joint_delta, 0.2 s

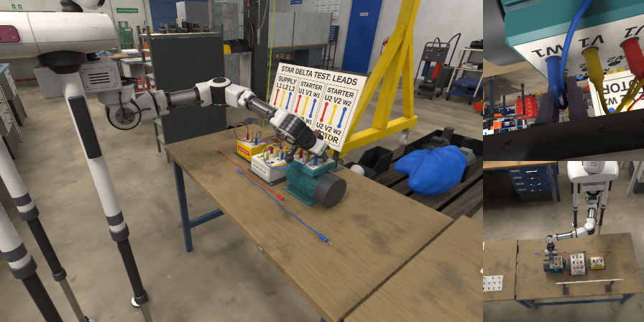R joints 5 96 99 83 -49 -82 -95, 811 -420 174, 74 0 -67, 0 100 0, 12. Torso joints 677. Base. Camera 96 -963 610, 49 74 -47, 83 -55 -1

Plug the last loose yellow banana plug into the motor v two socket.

R503500496494490497507489 B500500500
